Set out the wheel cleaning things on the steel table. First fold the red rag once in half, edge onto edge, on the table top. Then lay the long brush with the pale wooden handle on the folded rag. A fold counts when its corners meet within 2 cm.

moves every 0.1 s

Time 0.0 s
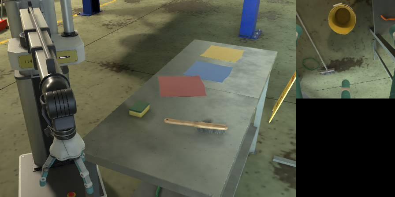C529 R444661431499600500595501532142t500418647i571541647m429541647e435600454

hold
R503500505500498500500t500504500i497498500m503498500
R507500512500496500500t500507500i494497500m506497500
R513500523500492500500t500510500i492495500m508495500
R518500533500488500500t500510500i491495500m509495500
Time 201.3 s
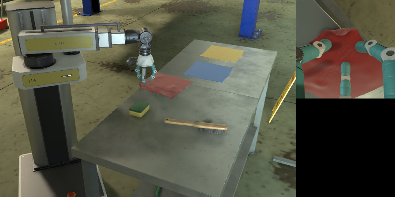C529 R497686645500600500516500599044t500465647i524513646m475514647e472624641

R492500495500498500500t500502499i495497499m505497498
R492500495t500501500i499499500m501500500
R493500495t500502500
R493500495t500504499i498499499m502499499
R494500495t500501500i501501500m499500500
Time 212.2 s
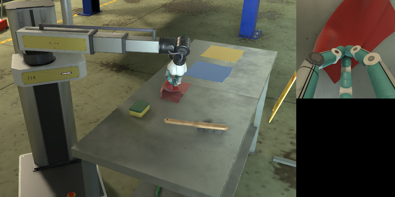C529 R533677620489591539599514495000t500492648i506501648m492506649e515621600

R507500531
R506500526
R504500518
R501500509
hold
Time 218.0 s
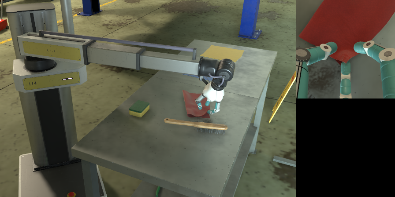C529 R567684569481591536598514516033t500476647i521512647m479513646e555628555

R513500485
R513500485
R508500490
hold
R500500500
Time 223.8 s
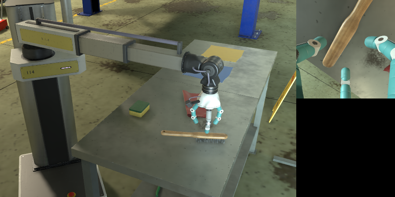C529 R559675520500600500509500600071t500457647i538522647m462522647e537614532

R500522500e499520501
R500526500e499523500
R500528500e499523500
R500526500e499523500
R500521500e499521500
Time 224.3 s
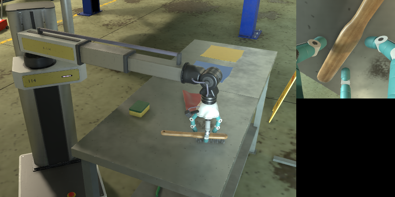C529 R559687520500600500509500600071t500457647i538522647m462522647e537626532

hold
hold
hold
R500500500t500503500i497498500m503498500
Rt500507500i494497500m506496500
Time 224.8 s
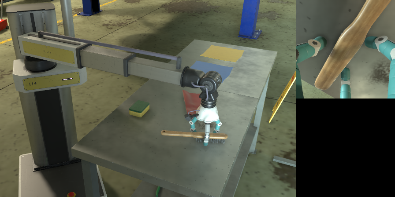C529 R559690520500600500509500600070t500457647i537521647m463522647e537629532

Rt500510500i491495500m509495500
Rt500511500i490494500m510494500
Rt500511500i490494500m510494500
Rt500511500i490494500m510494500
Rt500503499i496498499m504498499
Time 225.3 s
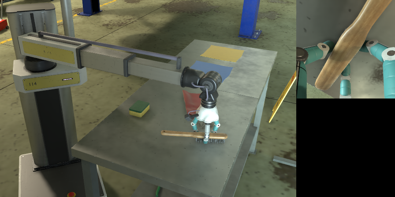C529 R559690520500600500509500600039t500473647i524514647m476514647e537629532

Rt500509496i487493494m513493494
Rt500518491i477487486m524486486
Rt500526486i470482479m530482478
Rt500527486i478484484m522484484
Rt500531483i487483489m513483489
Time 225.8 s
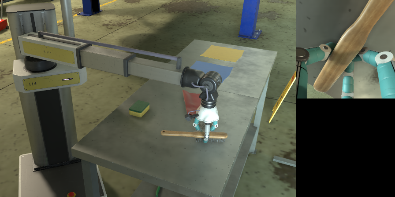C529 R559690520500600500509500600016t500476645i506510640m494510639e537629532

Rt500528486i484484487m516484487
hold
Rt500526487i486485488m514484488
R500498500t500524489i488486490m512486490
R500492500t500522490i489487491m511486491e499492500
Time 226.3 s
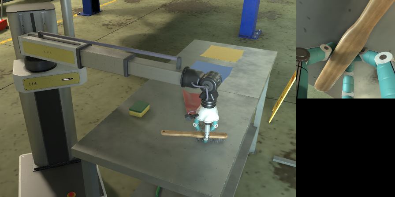C529 R559690520500600500509500600016t500477646i506511640m494511640e537628532

R500483500i490487492m510487492e499484500
R499476500t500521491i491488493m508488493e499478500
R499474500t500520491i492489493m507488493e499477500
R500477500t500519491i493489494m506489494e499477500
R500483500t500518492i495490495m505490495e500484500
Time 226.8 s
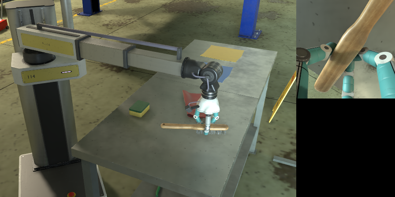C529 R559680520500600500509500600016t500476646i506511641m494511641e537618532

Rt500516493i496491496m504491496
Rm503491496
Ri496491496
Rm503491497
hold
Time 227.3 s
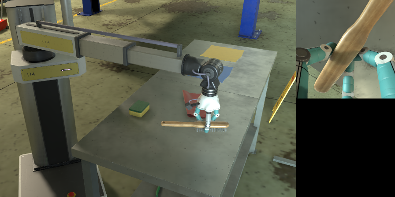C529 R559678520500600500509500600016t500476646i506511641m494511641e537616532

R500500501
R500500505500503500500
R501500510500507500500
R501500517500511500500
R502500522500514500500
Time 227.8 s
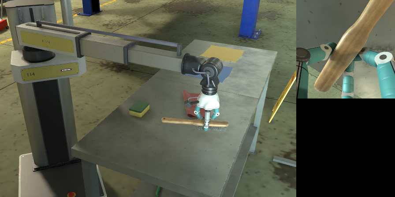C529 R559678524500600500518500598016t500476646i506511641m494511641e537616536

R502500526500517500500
R502500527500518500500
R502500527500518500500
R502500527500518500500
R502500528500518500500t500515494i497491497
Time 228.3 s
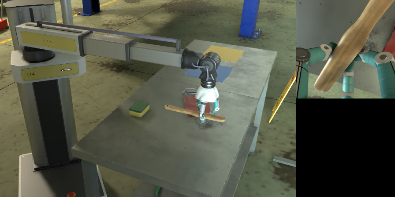C529 R560678539500600500549500587016t500476646i506511641m494511641e537616549

R502500527500518500500
R502500527501518500500
R502500527501518500500m503492497
R502500527500518500500i498492497m502492497
R503500527500518500500t500515494
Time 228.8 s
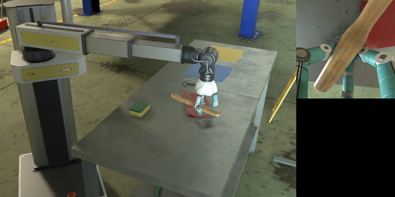C529 R562678553500600500575500566016t500476646i507511641m494511641e538616562

R503500527500518501500t500514494
R502500527501518501500m501492498
R502500527501518500500
R502500527500518500500
R502500527500518500500
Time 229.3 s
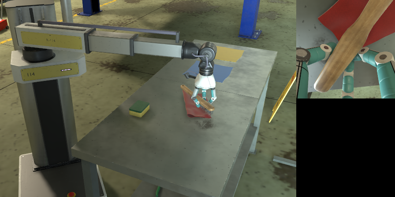C529 R563677568500600500592500538016t500476647i507510641m494510641e539616575

R502500527500518500500
R502500527500518500500
R502500526500517500500
R502500523501515500500
R502500519501512500500
